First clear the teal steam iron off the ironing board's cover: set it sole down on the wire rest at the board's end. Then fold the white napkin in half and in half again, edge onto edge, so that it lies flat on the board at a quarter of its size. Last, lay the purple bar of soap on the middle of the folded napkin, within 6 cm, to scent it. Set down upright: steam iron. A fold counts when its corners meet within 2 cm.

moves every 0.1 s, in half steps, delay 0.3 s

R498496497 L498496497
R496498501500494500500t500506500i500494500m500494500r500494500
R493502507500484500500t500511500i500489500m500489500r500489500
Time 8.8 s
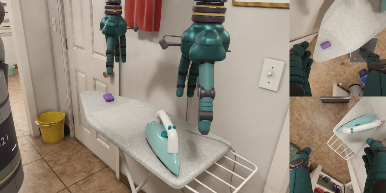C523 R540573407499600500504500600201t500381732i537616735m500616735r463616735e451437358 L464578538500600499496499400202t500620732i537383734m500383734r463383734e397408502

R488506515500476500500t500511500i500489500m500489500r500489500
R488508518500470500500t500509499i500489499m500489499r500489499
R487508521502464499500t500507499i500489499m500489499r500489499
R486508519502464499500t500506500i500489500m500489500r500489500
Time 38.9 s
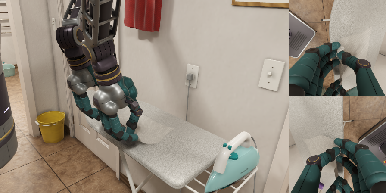C523 R489613439522596518424528441000t500494731i537500732m500520736r463501733e473444351 L457612479521596518576472559000t500511732i537498732m500486737r463499732e433457547

R525408480493526512500 L567404496492526510500e471374454
R524408479493526512500 L570406496492526510500e470396460
R524408479493526512500 L571406498492526510500e472420466
R521412481493526512500 L571408498494526509500e474446476
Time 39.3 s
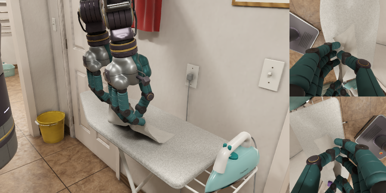C523 R496594436515598510414518453000t500494731i537499732m500520736r463500733e466428350 L470593479514599510586483548000t500511732i537498732m500486737r463499732e427425539

R515420483493530512500 L568418497496528508500e483472490
R509428484495532511500 L564428495497532507500e496494498
R504438488498534508500 L562436494497534507500
R499444488498536508500 L562442494499536506500
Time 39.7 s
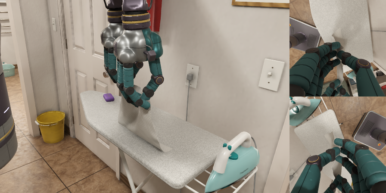C523 R500577432509600504406510468000t500494731i537499732m500520736r463500733e463422346 L483577479508600504594491532000t500511732i537498732m500486737r463499732e422413534

R497448488497536507500 L562448492499536506500
R494452492499536506500 L561452490501536504500
R489460495499538506500 L555458489502536503500
R486466497501538504500 L550466488501536502500
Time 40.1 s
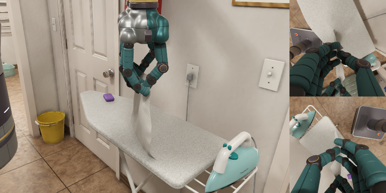C523 R501565429503600501400503493000t500494731i537499732m500520736r463500733e460416343 L497564478503600500600497506000t500511732i537498732m500485737r463499732e421412534

R483472500499536503500 L546474486500536500500e530534499
R481478501498536501500 L541482486501536497500e529534500
R480484506498536501500 L538488484501538497500e529532497
R480488509500536500500 L536490485501538497500e532530493
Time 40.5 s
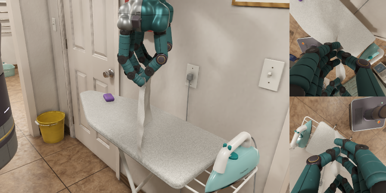C523 R499557429501600501402500522000t500495731i537499732m500520736r463500733e456410343 L509556477499600500598501479000t500511732i537498732m500485737r463499732e427416533

R478492510500536500500 L535492481501536497500e532530493
R476494511499534503500 L534494479501536497500e533532492
R477498516499534503500 L532498476501536497500e534532489
R478502517500534500500 L528502476501534497500e533530487
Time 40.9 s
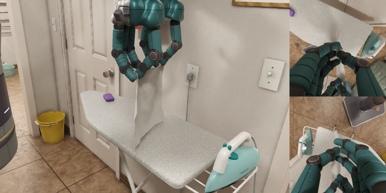C523 R494555431501600500414501551000t500495731i537499732m500520736r463500733e452404348 L518554473499600500586501449000t500511732i537498732m500485737r463499732e434424532

R480506516500528500500 L519504482501528497500e523524491
R482508512500520500500 L507508488501520497500e515522497
R483516511 L496518498e506520505
R485524513499502498500 L488526508499502496500
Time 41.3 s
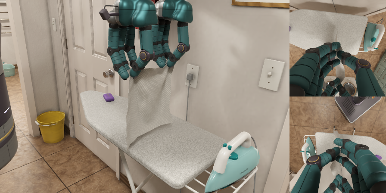C523 R490556435500600500429500571000t500495731i537499732m500520736r463500733e450402353 L525555469499600500571500429000t500511731i537498732m500485737r463499732e440429530

R483530514 L486528515
R480530516 L481528518498500497500
R474532522498498497500 L474530525496498498500
R468534531497500495500 L467534530495500496500
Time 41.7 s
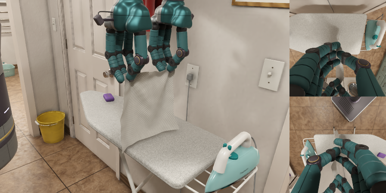C523 R488561437500600499432501574000t500495731i537499732m500520736r463500733e451403357 L524560470501600500567500426000t500511731i537498732m500485737r463499732e440431531

R461536539496500493500 L461536536494500495500
R458538541497498495500 L459538540494500495500
R457540544497498495500 L457542544
R454546546 L454546546496500498500e465524538
